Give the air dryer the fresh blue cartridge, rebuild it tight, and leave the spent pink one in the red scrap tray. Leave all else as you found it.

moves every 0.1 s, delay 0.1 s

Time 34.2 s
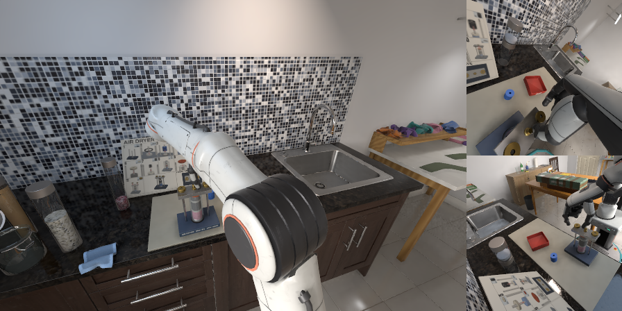C528 R475606403500600497577503564033t521528676i521604678m509562605r486557594l469555585e511546293

R501499499500510500500
R501499499500514500500
R501500499499515500500
R501500499499515500500
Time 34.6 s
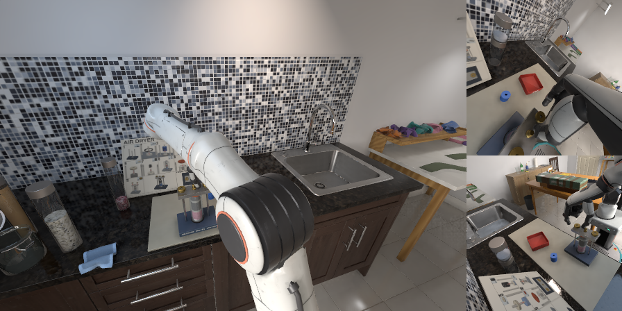C528 R475606402499600497587503549032t519530676i521604678m509562605r486557594l469555585e508549298

R500501500499513500500t502498501
Rt504497501
R501500499
R501499498500499500500t504494501
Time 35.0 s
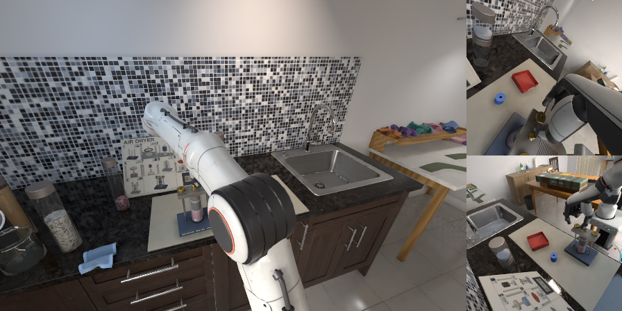C528 R475606403498600496592503539030t520532676i521604678m509562605r486557594l469555585e506551302

hold
R500499499t503494501
Rt502493501
hold
R500500499500497500500t502492501
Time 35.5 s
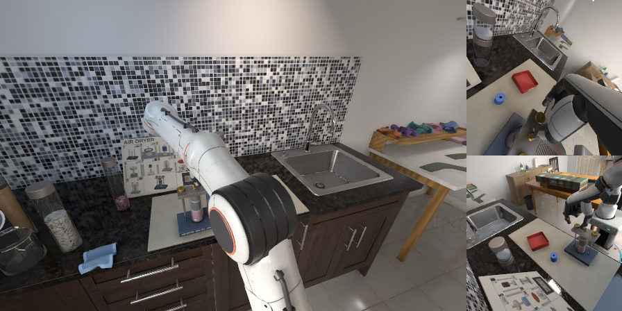C528 R475606403498600497592503540031t522530677i521604678m509562605r486557594l469555585e506551301

R499500498500489500500
R499500498500483500500t501492500
R499500497500481501500
R500500497501481501500t498492500
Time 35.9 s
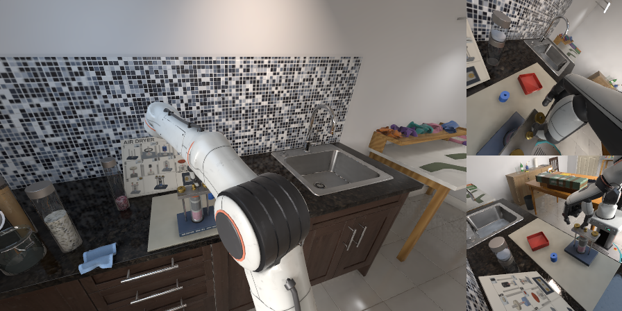C528 R475606403499600496581503558033t524529677i521604678m509562605r486557594l469555585e510547296

R500499498501481501500t498492500
R500499499501484500500t499498500
R501499499501492500500t499504500
Rt499506500
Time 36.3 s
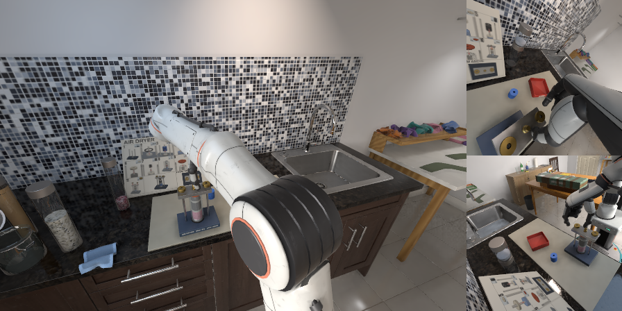C528 R475606403500600496567503574040t522522677i521604678m509562605r486557594l469555585e514545291

hold
hold
Rt500505500i500494500
Rt500505500
Rt500505500i500494500
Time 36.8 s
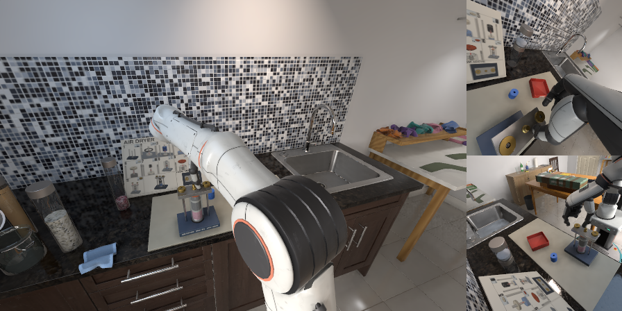C528 R475606403500600496567503574033t521528677i521604678m509562605r486557594l469555585e514544290

Rt500505500i500494500
Rt500505500i500494500
Rt500505500i500494500
Rt500505500i500494500
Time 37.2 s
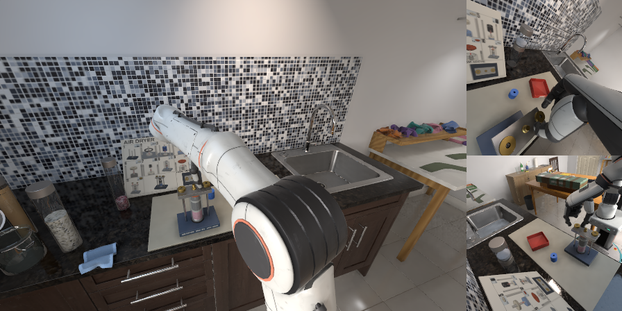C528 R475606403500600496567503574022t521535677i522595678m509562605r486557594l469555585e514544290

Rt500500499i500494500
Rt500499500i500493500
Ri500493500
Ri500493500
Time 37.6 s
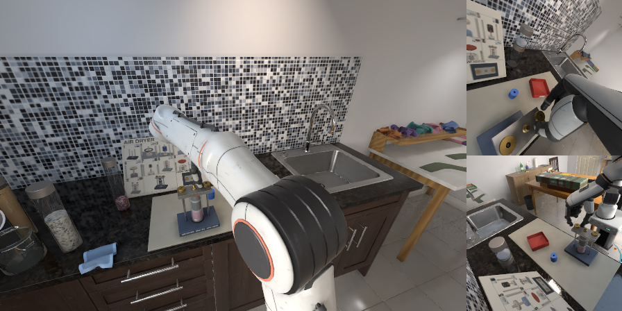C528 R475606403500600496567503574018t521535677i522587679m509562605r486557594l469555585e514544290

Ri501493500
Rt500503499i500497499
Rt501508499i501494498m500500499r500500499l501500499
Rt501512498i502490496m500500496r500500496l501501496
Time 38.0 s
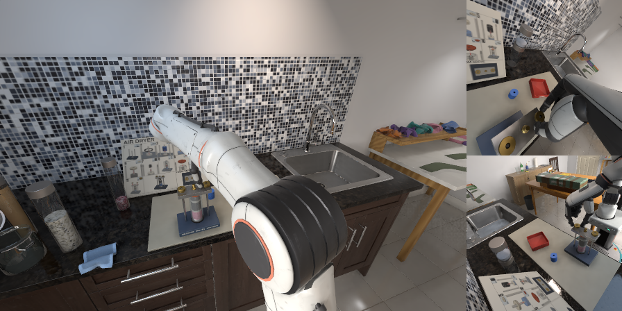C528 R475606403500600496567503574016t521535677i522583679m509562605r486557594l469555585e514544290

Rt501515497i502486495m500499495
Rm500500495r500500496l501501496
Rt501515497i502486496m500500495r500500496l501501496
Rm500500496r500500496
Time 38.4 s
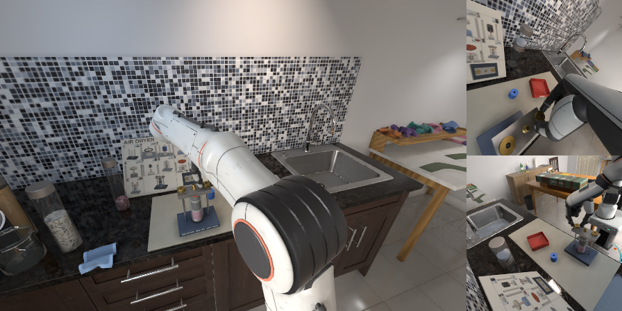C528 R475606403500600496567503574013t521537677i522582678m509562600r486557589l470556581e514544290

Rm500500496r500501496l500501497
Rm500500496r500501496l500501497
hold
Rm500500496r500501496l500501497
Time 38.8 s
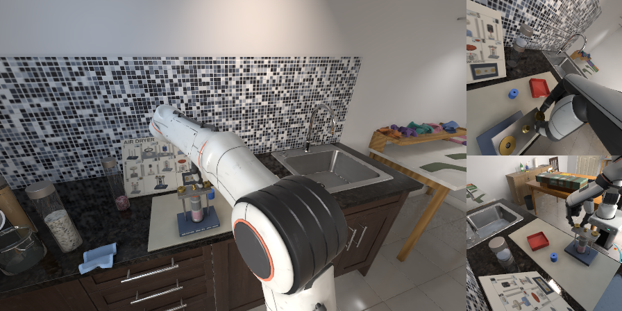C528 R475606403500600496567503574013t521537677i522582679m509562594r486558584l470558576e514544290

Rm500500496l500501497
hold
Rm500501497r499502498l500501498
hold
hold
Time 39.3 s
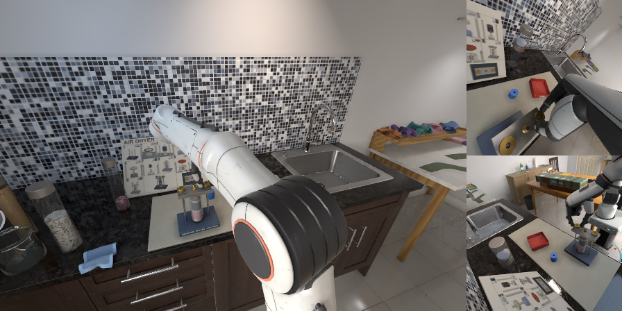C528 R475606403500600496567503574014t521537677i522582679m509563589r486560580l469560572e514544290

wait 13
R501499499500498500500
R501499499500494500500
R501499499500490501500
R501499499500489501500
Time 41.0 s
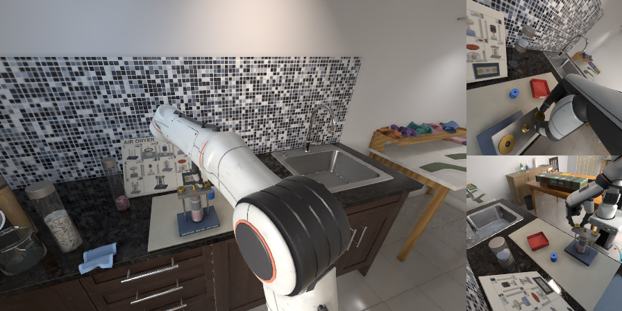C528 R475606403500600496562503578014t521538677i522582679m509563589r486560580l469560572e516544288

R502499499501490500500
R501499499501490500500
R501499499500489500500
R501499499500489501500
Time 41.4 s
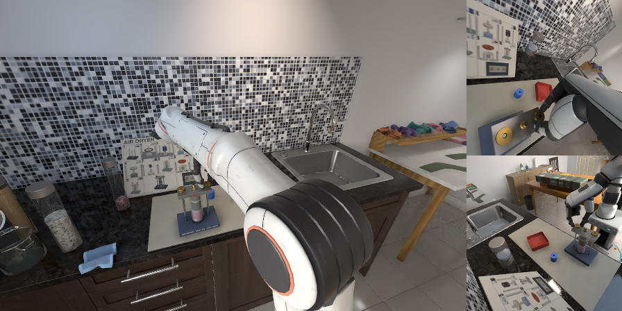C528 R475606403501600496550503586014t522538677i522582679m509563589r486560580l469560572e518543285

R502499498501490501500
R501499499500504500500
hold
Rt498513497m500501499r500501499
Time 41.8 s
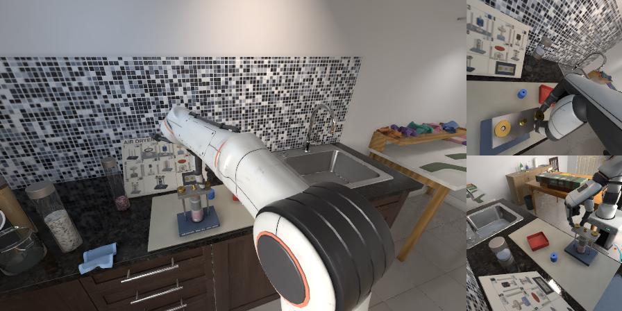C528 R475606403501600496543503590014t523538677i522583679m509563589r486560580l469560572e519542284

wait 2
Rt500507498i501492497
Rt500501500i500499500m500499500r500499500
Rt500499500i500501500
Rt500499500i500502500
Rt500498500i500502500
Rt500498500i499502500r500501500
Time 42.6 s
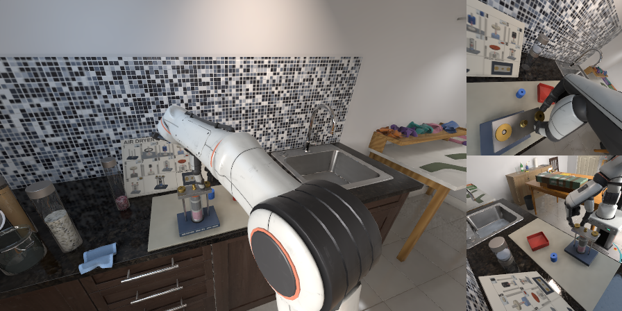C528 R475606403501600496546503589017t521536677i522585679m510563589r486560580l469560572e519542285

Rt500494500i499511499m500501504r500499502l500499502
Rt500490500i499517499m500499506r500498508l501497508
Rt500488499i499518499m499499511r500498506l500498505
Rt501493500i500511500m499499507r500499504l501497505
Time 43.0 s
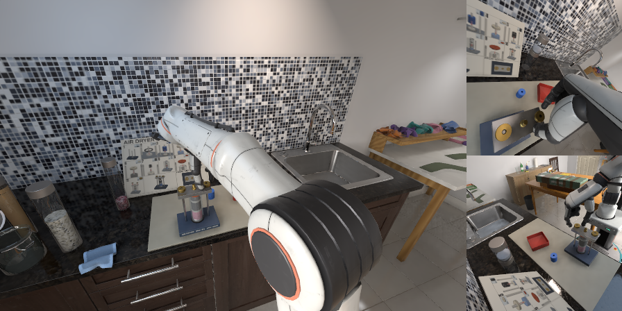C528 R475606403501600496546503589031t521528677i521598678m510563594r486558584l469557577e519542285

Rt500499500m499500508r500500503l501498504
Rt500503500m500499505
Rt500504500m500499505r500500503
Rt500503500m500500503r500500503l501500502
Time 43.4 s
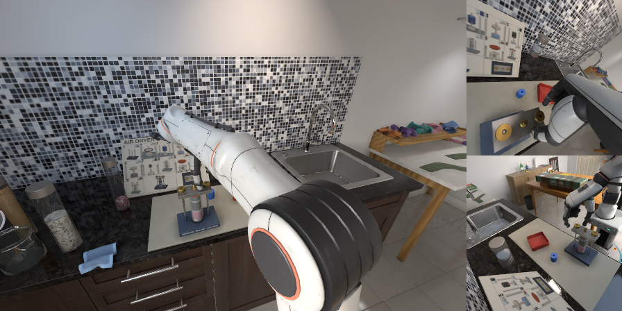C528 R475606403501600496546503589036t521526677i522605678m509561604r486558589l470555582e519542285

Rl500500502
Rr500500503l500500502
Rl500501502
Rr500499502
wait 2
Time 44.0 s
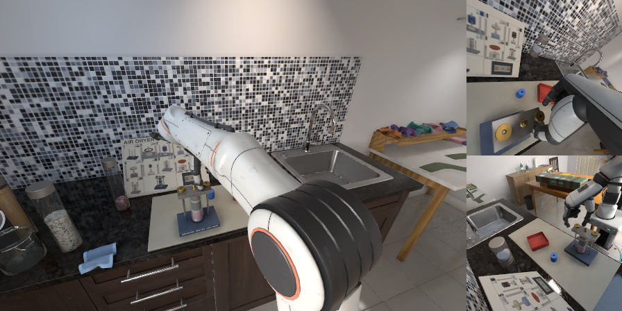C528 R475606403501600496546503589034t521528677i522605678m509562605r486557593l470556585e519542285

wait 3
R501499499500503500500
R501499499500511500500
R501499499500516500500
R501499500500517500500
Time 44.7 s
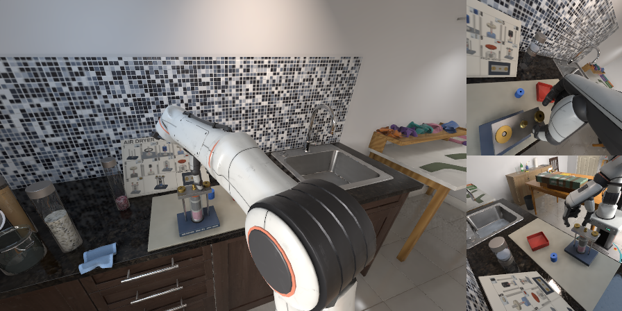C528 R475606403500600496555503583034t521528677i522605678m509562605r486557594l470556585e516543287

R501499500500513500500
hold
R501499499
hold
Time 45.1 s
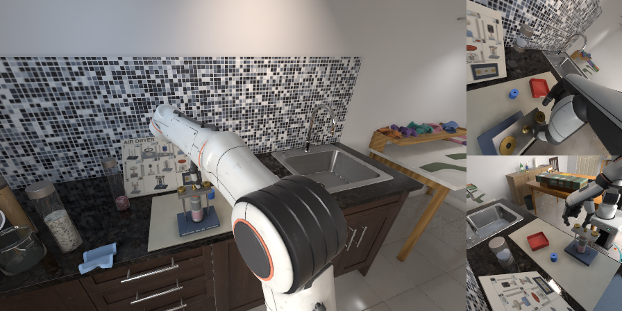C528 R475606403499600496567503574034t521528677i522605678m509562605r486557594l470556585e514545290

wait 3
Rt500504500i500496500
Rt500505500i500495500
Rt500505500i500495500
Rt500505500i499495500
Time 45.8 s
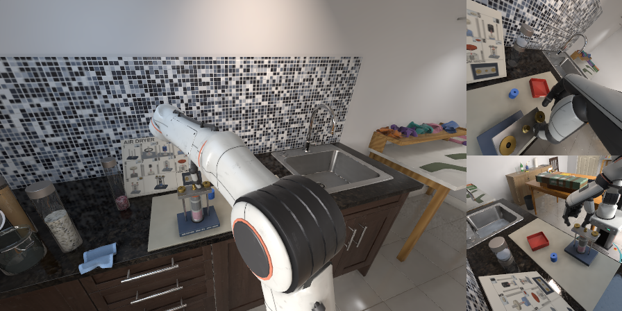C528 R475606403500600496567503575028t521532677i522601678m509562605r486557594l470556585e514545290

Rt500504500i499495500
Rt500504500i500494500
Rt500504500i500494500
Rt500505500i500494500
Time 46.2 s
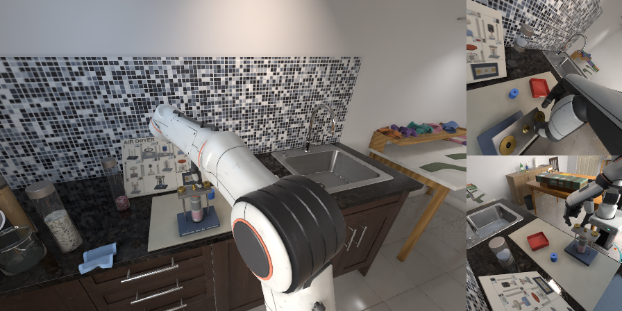C528 R475606403500600496567503575021t521536677i522596678m509562605r486557594l470556585e514545290

Rt500499500i500494500
Ri500493500
Ri500493500
Ri500493500
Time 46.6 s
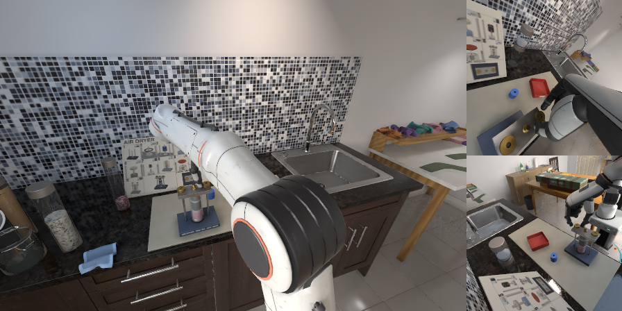C528 R475606403500600496567503575019t521535677i522589679m509562605r486557594l470556585e514545290

Ri501493500
Ri501493500
Rt500508499i501493498l500500499
Rt501518496i502484494m500500496r500501497l500500497
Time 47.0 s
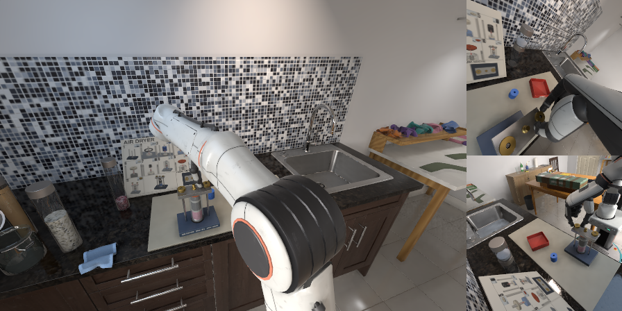C528 R475606403500600496567503575016t521535677i522583679m509562605r486557593l470556585e514545290

Rt502528492i504475489r500500496l501500496
Rt502529491i505473488m500500495r500500496l501501496
Rt503529492i505472489m500500495r500500496l501501496
Rr500500496l501501496
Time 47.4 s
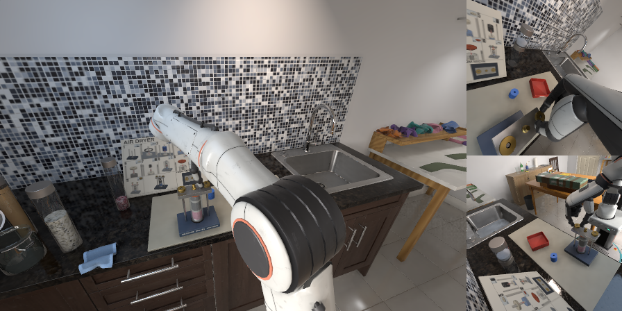C528 R475606403499600496567504575012t521538676i522582678m509563600r486557589l470556580e514545290

Ri505472489m500500496r500500496
Rm500500496r499501496l500501497
Rm500500496r499501496l500501497
Rm500500496r499501496l500501497
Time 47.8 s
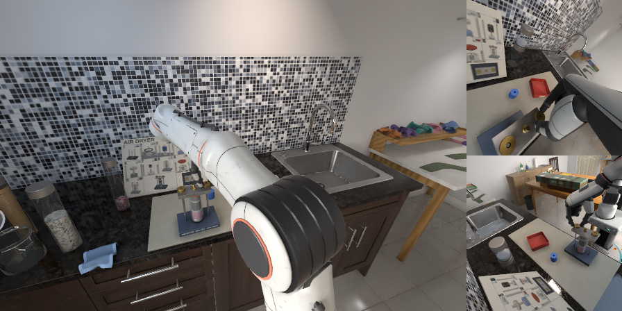C528 R475606403499600496567504574013t521538676i522582679m509563595r486558584l470558576e514545290

Rm500500496r500501497l500501497
hold
Rm500501496r500502498l499501498
hold
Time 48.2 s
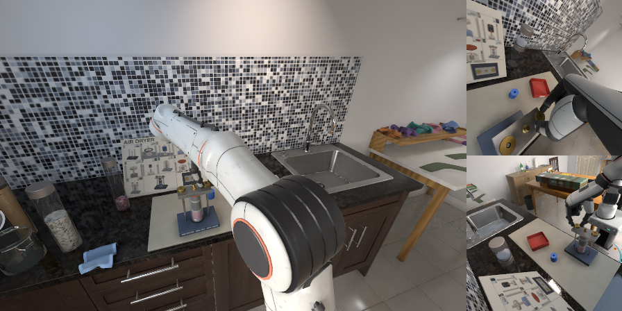C528 R475606403499600496567504575013t521538676i522582679m509563591r486559581l469559573e514545290

hold
Rr499502499l501500500
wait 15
R501499499500496500500
R501499499500491500500
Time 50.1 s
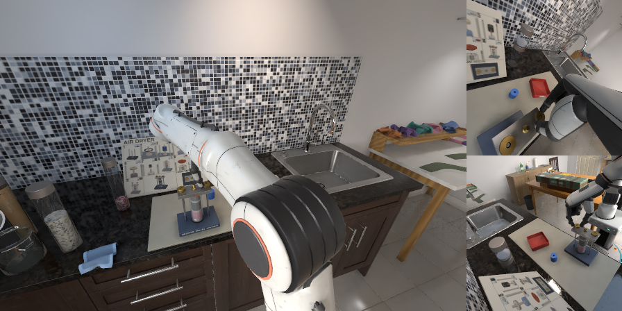C528 R475606403499600496567504575013t521538676i522582679m509564589r485561579l469559572e514545290

R501499499500489500500
R501499498501489500500
R501499499501489500500
R502499499501489500500
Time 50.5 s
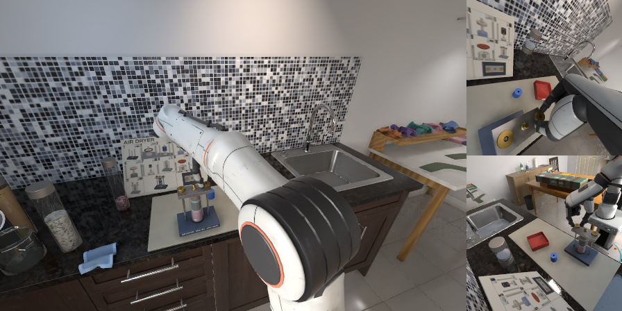C528 R474606403500600495555504584013t521539676i522582679m509564589r485561579l469559572e517543287

R502499499500490501500
R502499499500490501500
R501499499501489500500
R501499498501489500500
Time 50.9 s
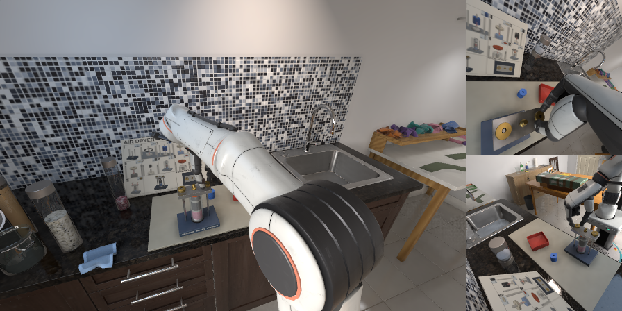C528 R474606403501600495541504591013t522539677i522582679m509564589r485561579l469559572e519542284

R502499498501490501500
R501499499501490501500
R501498499501489500500
R502498499501489500500
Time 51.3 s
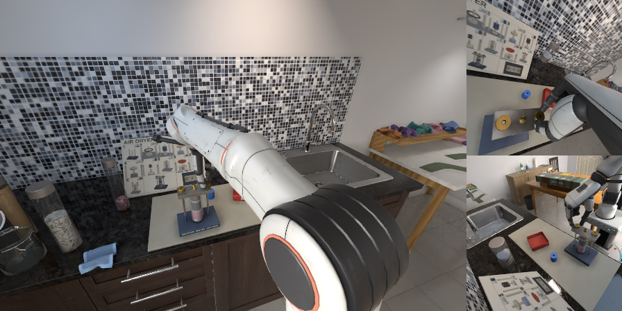C528 R474606403501600496526504597013t522539677i522582679m509564589r485561579l469559572e522541281

R502499499501490501500
R502499499500490501500
R502499499500489500500t501528491
R501499498501489500500
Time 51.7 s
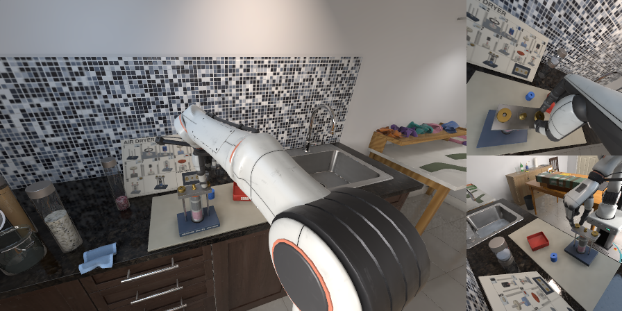C528 R474605403502600496509504599013t522539677i522582679m509564589r485561579l469559572e524541279

R501499498501489500500
R502500499500490501500t501525493
R501502499500490501500t502516495i503482492
R500501500500489500500
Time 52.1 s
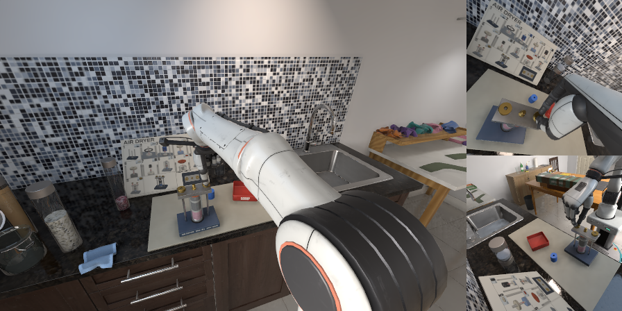C528 R473604403502600497493503600000t522549674i524574676m509564589r485561579l469559572e525541278

R500500500500489500500t502517494i504481491
R500499500500491501500
R500499500501495501500
hold
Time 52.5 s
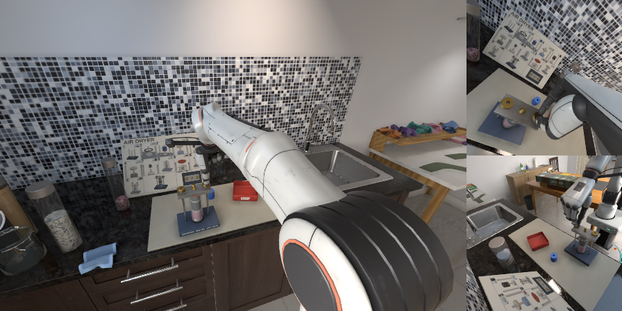C528 R473604404503600497478504597000t522549674i526573676m509564589r485561579l469559572e526540278

hold
R500499499500498500500
R499499499500492500500
R499499499500486501500
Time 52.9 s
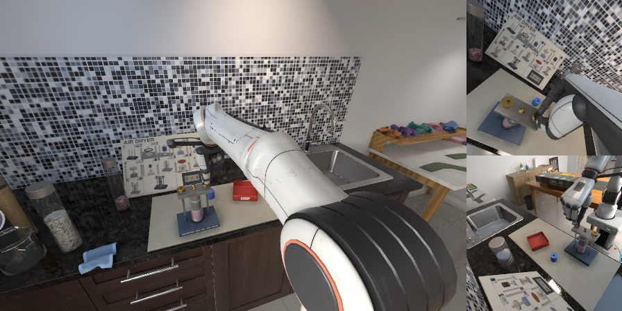C528 R473604404503600498475503597000t522549674i527573676m509564589r485561579l469559572e526540278

R500499499500483501500
R500499500500482501500
R500499500500483501500
R500499499500482501500
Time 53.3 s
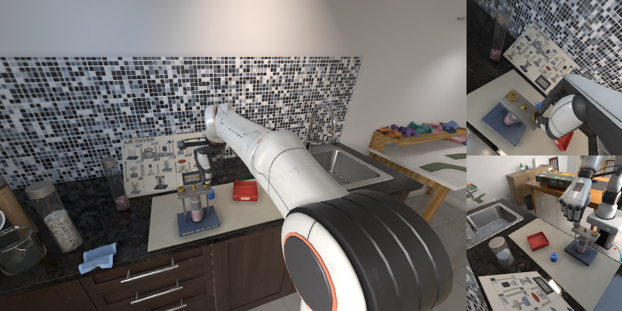C528 R473604404504600498449503586000t522548674i527572676m509564589r485561579l469559572e526541280

R500499499500479500500
R500499499500476500500
R501499499500474501500
R501499499499474501500
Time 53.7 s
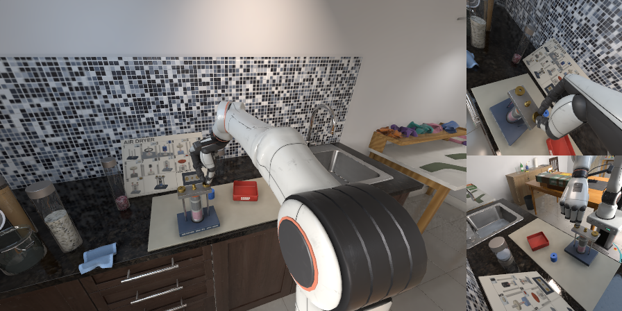C528 R472604403504600500426503568000t522548674i527572676m509564589r485561579l469559572e526542284

R501499500499477501500
R502499500500480501500
R502499500500481500500
R502499500499481500500
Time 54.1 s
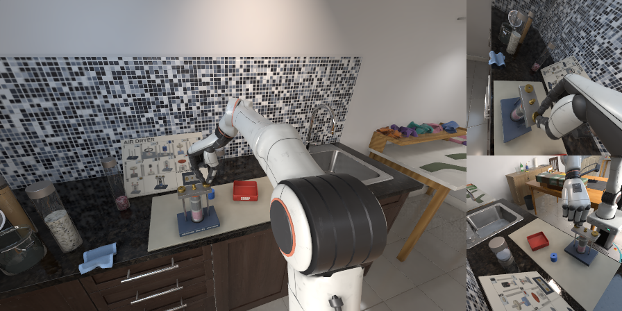C528 R472604403503600502406502534000t523549674i527573676m509564589r485561579l469559572e525545295

R503500500499482500500
R503500500500482500500
R503500500500483500500
R503500500499484499500
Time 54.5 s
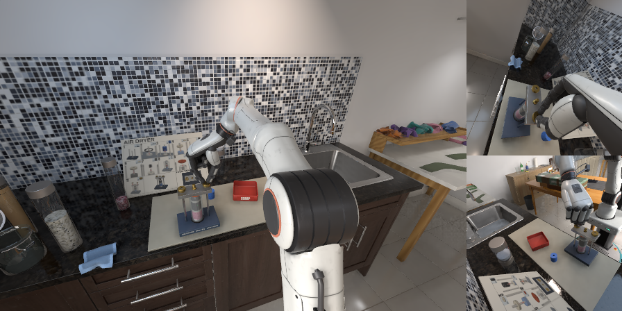C528 R471604402502600503400502506000t523549674i527573676m509564589r485561579l469559572e524548304

R503500500499484499500
R503500500500484499500
R503500500500485499500
R503500500500485499500
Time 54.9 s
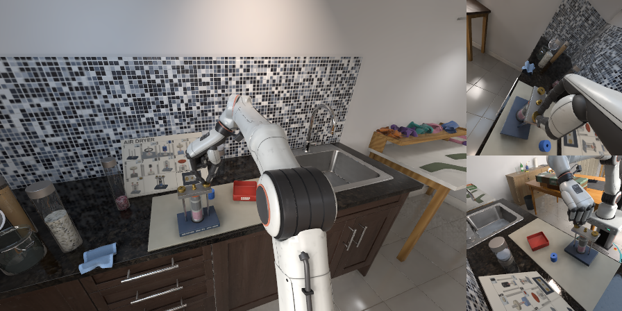C528 R471604402501600503402502482000t523549674i527573676m509564589r485561579l469559572e522553312

R503500500500488499500
hold
hold
R501499499500500500500
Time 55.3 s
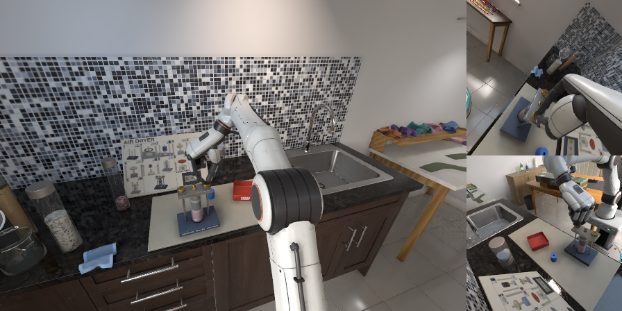C528 R471604401501600503405502469000t523549674i527573676m509564589r485561579l469559572e521555316

hold
R501499499500500500500
hold
hold
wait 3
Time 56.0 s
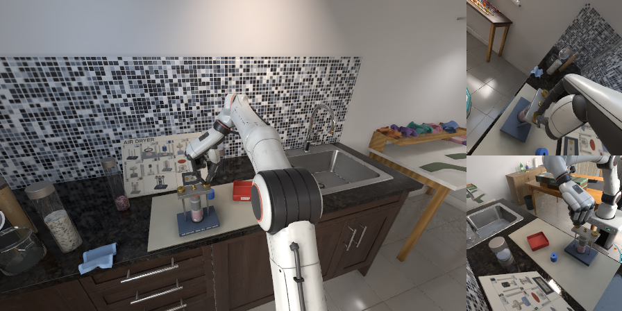C528 R471604401500600503405501468000t523549674i527573676m509564589r485561579l469559572e521555315

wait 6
R502499499
hold
hold
hold
hold
R501499499t501516495i500482492
Rt500506498i499493496m500499504r500499502l501499502
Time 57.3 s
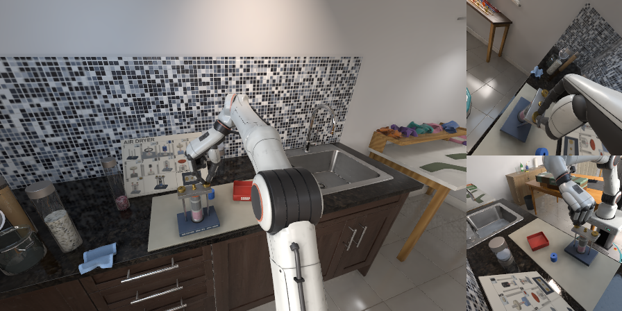C528 R471604401500600503405501469000t523549674i527573676m509564589r485561579l469559572e522555315

Rt499490501i497516501m500499508r500497509l501498504
Rt499480502i497530502m500498516r500498509l501497511
Rt498478503i496533503r500498506l501498506
Ri498519502r500500503
